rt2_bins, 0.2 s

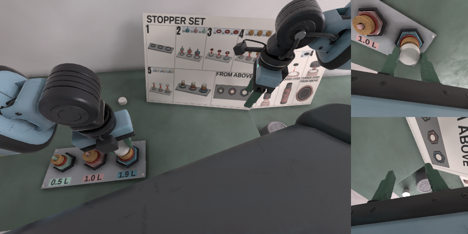R 377 -349 119, 0 0 -100, 78 -63 0, 60. L 359 71 92, 0 0 -100, 2 -100 0, 40. Base. Camera 175 -24 459, 51 -18 -84, -34 -94 0

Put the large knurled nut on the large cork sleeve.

0 128 128 128 128 128 128 116 128 129 124 128 128 128 183 128 128 128
